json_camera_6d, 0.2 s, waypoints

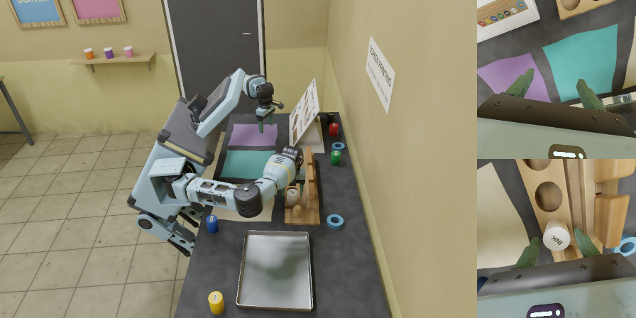R 240 152 1541, 9 81 58, 99 0 -15, 68. L 148 -170 1827, 8 81 58, -60 50 -63, 84. Base. Camera 1112, -9 -81 -58
{"right": {"position": [0.240, 0.152, 1.541], "rotation": [0.118, -0.583, 0.804, 0.989, -0.003, -0.148], "gripper": 0.068}, "left": {"position": [0.148, -0.170, 1.827], "rotation": [0.800, 0.293, -0.525, -0.595, 0.504, -0.626], "gripper": 0.084}, "base": [0.000, 0.000, 0.000]}

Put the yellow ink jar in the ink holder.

{"right": {"position": [0.236, 0.136, 1.526], "rotation": [0.127, -0.583, 0.803, 0.988, 0.002, -0.155], "gripper": 0.068}, "left": {"position": [0.148, -0.170, 1.827], "rotation": [0.799, 0.293, -0.525, -0.595, 0.504, -0.626], "gripper": 0.084}, "base": [0.000, 0.000, 0.000]}
